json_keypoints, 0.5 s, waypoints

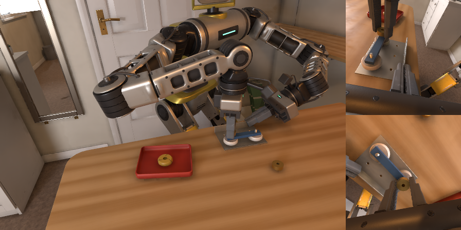R 322 -271 826, 0 0 -100, 49 -87 0, 25. L 316 -165 802, -50 -74 -45, -83 56 0, 3. Base. Camera 612 -709 1189, -67 55 -51, 67 73 -9
{"right": {"points": [321.5, -271.2, 946.0, 310.6, -251.8, 826.0, 332.5, -291.0, 826.0]}, "left": {"points": [375.8, -75.6, 855.9, 307.0, -158.6, 802.0, 325.8, -171.1, 802.1]}, "base": [0.0, 0.0, 0.000]}

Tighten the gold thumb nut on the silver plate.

{"right": {"points": [321.8, -271.1, 946.1, 315.2, -251.8, 826.1, 328.5, -290.6, 826.1]}, "left": {"points": [375.6, -75.3, 856.0, 307.6, -158.8, 802.0, 324.6, -170.2, 802.1]}}
